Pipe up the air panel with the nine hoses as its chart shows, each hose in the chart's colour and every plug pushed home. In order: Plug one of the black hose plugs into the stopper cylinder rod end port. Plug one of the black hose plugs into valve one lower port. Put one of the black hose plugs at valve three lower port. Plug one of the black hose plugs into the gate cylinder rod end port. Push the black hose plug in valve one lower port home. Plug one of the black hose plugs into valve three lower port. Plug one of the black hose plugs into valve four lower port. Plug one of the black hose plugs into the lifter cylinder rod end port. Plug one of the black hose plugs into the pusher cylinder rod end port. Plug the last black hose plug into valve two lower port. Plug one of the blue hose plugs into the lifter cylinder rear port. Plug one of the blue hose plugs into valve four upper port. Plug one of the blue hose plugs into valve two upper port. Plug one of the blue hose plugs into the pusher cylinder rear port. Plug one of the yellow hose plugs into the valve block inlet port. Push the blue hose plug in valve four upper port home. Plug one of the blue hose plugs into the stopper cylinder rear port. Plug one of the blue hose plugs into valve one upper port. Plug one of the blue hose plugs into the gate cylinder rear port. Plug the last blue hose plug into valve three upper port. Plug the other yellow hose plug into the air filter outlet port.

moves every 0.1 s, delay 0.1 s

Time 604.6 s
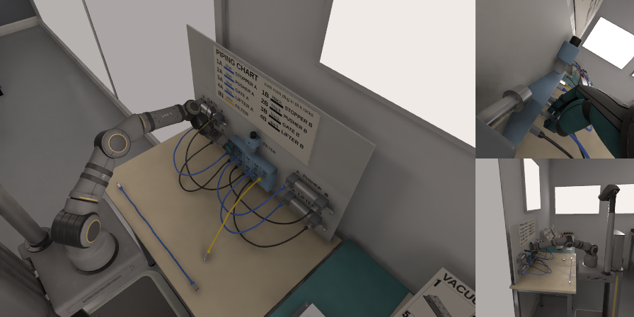C549 R492733468535594506565481426008t512529604i518550606m503550605e404681427

R504499504t506530484i497479490
Rt507530484i495479490
R504499504i498479490
Rm500488494
R503500503
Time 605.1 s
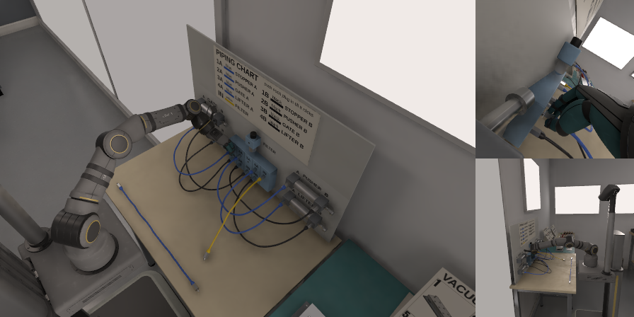C549 R493733468535594506564481426007t510530604i517550606m504550605e405682427

hold
hold
R503500503t510532482i500478489m501487493
R504500504t510533482i500477489
R504500505
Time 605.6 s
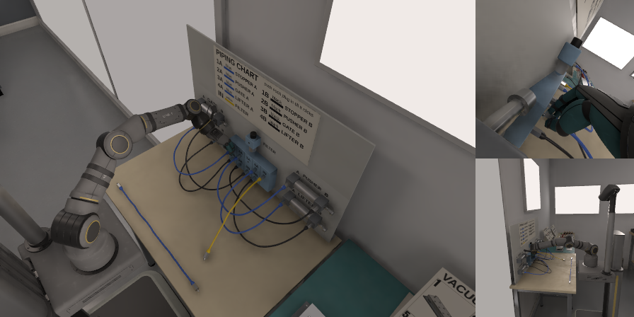C549 R493733469535594506564481426007t510530604i516550606m502550605e406682427

R505500505t510533481m502487494
R505500505
R505500505
hold
hold
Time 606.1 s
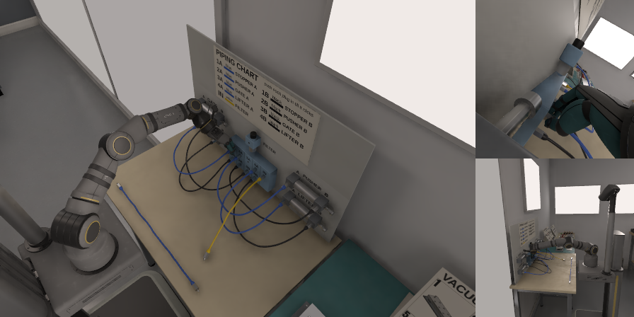C549 R493732470535594506564481426007t511530604i516550606m503550605e407684427

hold
hold
R503500502t508525488i500482492m501490495
R501500500t503509497i500494498m500496499
R499500498t500499500i501500500m500501500
R497500496t501499500i502501500
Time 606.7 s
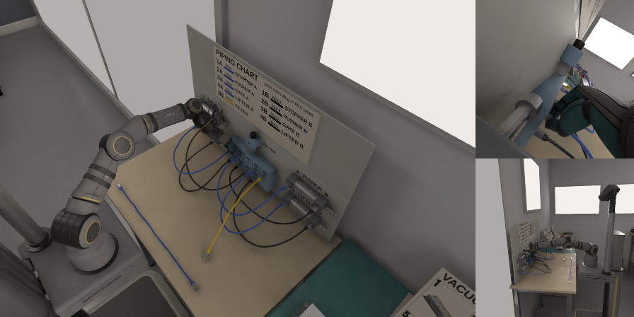C549 R494732470535594506564481426009t509529604i514550606m503550605e407684427

R496500495t501499500i501502500m500502500
R495500495t500499500i500502500m500502500
Rt500496500i501505500m500505500
Rt501496500i501503499m500503499
Ri502502500m500502500
